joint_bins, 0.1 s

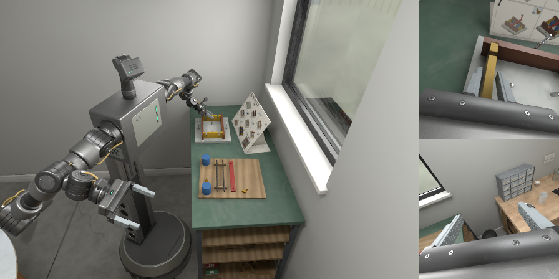R joints -27 79 74 133 -65 -5 -65, 460 -473 557, 93 21 -31, 21 -98 -1, 110. L joints -1 81 -122 69 73 -21 -57, 133 782 63, 68 33 -65, 44 -90 0, 28. Torso joints 926. Base. Camera 853 -840 1229, -32 71 -62, 91 42 0

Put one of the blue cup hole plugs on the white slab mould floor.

128 128 128 128 128 128 128 255 129 135 128 138 129 131 123 65 128 128 128 128
